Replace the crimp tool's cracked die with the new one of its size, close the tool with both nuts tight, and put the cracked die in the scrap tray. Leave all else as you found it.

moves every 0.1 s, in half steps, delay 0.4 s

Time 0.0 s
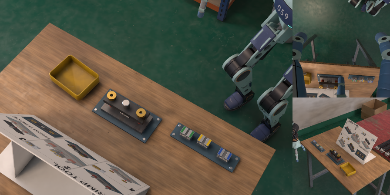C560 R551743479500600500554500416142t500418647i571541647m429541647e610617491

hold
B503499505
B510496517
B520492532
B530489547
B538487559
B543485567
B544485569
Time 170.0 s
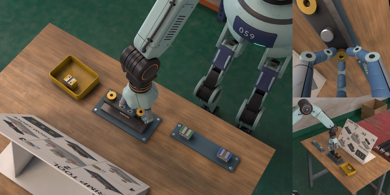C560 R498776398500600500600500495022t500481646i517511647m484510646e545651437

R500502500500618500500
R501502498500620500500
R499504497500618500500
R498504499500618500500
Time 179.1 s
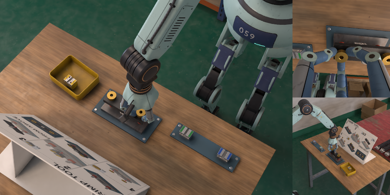C560 R498777398501600500457500590022t500481647i517510646m483510646e544652437

R500500500500570500500t500503499i497498499m503497499
R500500500t500499500i501500500m499500500
R500500500500504500500t500497500i503501500m497502500
Rt500495500i504502500m495502500
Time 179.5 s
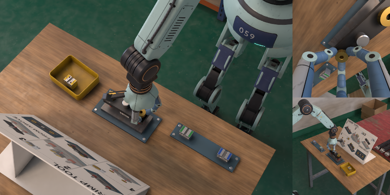C560 R498777398500600500543500590022t500482647i517510647m483510646e545652437

Rt500492499i506504499m493504500
Rt500494499i504503500m496502500
hold
hold
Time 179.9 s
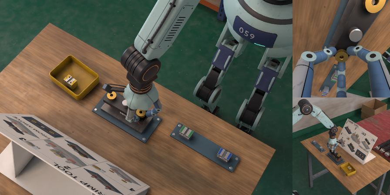C560 R498777398500600500561500579027t500479647i519511647m481512647e545652437

hold
R500492500500450500500
R500484500500400500500t500501500
R500488500500384500500
R500496500500382500500
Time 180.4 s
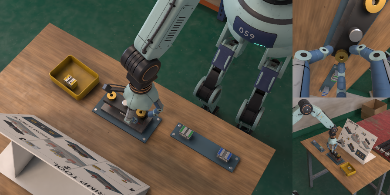C560 R498777398500600500561500579039t500472646i524514647m477514647e545652437

R498498499500380500500
R498498499500380500500
R500500500500380500500
R502500501500380500500
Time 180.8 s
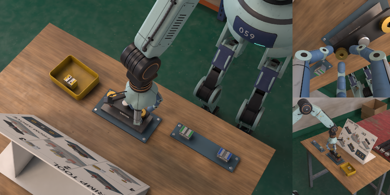C560 R498775398500600500508500600038t500473646i524514647m477514647e545650437

R500500500500380500500
R500498500500382500500
R500500500500382500500
R500500500500382500500
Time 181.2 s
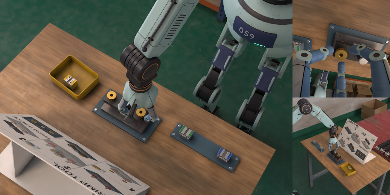C560 R498775398500600500427500568038t500473646i524514647m477514647e545650437

R498500499500380500500
R498500499500382500500
R499500502500380500500
R499500502500382500500
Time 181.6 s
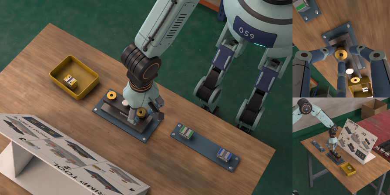C560 R498775398500600500401500486038t500473646i524514647m477514647e545650437

R500500500500380500500
R501500498500380500500
R500500500500380500500
R500500500502382501500
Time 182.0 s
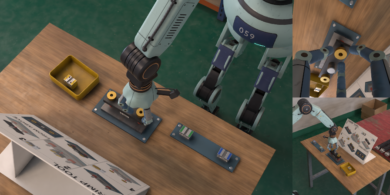C560 R498775398500600500449500414038t500473646i524514647m477514647e545650438

R500500500502382501500
R501500498500382500500
R500500500500382500500
R500502500500380500500
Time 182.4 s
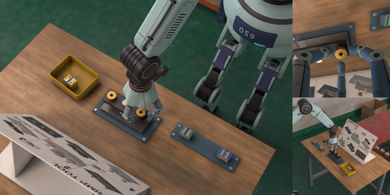C560 R498775398500600500536500407038t500473646i524514647m477514647e545650438

R500508500500382500500
R500516500500388500500t500504500i495497500m504497500
R500512500500430500500
R500504500500476500500t500504500m504497500
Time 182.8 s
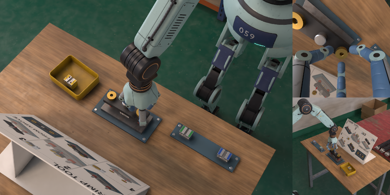C560 R498775398500600500595500470038t500473646i524514647m477514647e545650437

Rt500504500i495497500m504497500
Rt500504500i495497500m504498500
Rt500504500i499500499m504498500
Rt500504500i500500499m501500500
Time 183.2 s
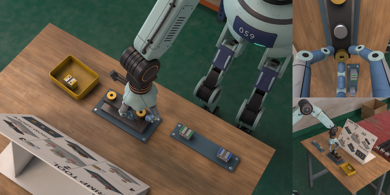C560 R498777398500600500591500542032t500476646i521512647m479512647e545652437

Rt500501499i495497498m503498498
Rt500504498i490494496m508496496
Rt500506497i487493495m510494495
R500500500500508500500
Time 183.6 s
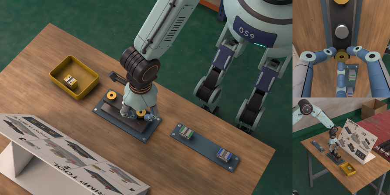C560 R498777398500600500590500543025t500481647i519511647m482510647e545652437

R500500500500550500500i489494496
R498500499500594500500
R500500500500614500500i488495495m510495496
R500500500500618500500t500507497i486494494m511494495
R500500500500618500500t500508496i485494493m512493494
R500500500500618500500t500509496
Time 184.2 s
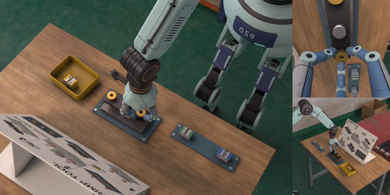C560 R498777398500600500596500528023t500481646i518509647m483509646e545652437

R500500500500622500500
R500498500500622500500i485494493
R498498499500620500500
R499500497500618500500
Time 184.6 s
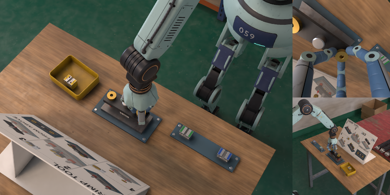C560 R498777398500600500584500446022t500481646i518509647m483509646e545652437

R499498497500618500500
R499498497500620500500
R499498497500618500500
R499498497500620500500
